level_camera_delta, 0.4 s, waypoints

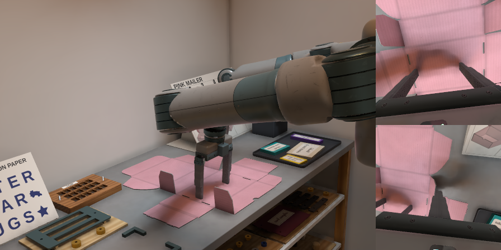R 99 583 1553, -13 98 -15, 64 20 74, 0. L 56 631 1339, -5 100 4, 65 0 76, 127. Base. Camera 646, -1 30 95, 100 4 0

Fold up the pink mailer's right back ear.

R451516447496500503500 L500513499500500500501 B500500500
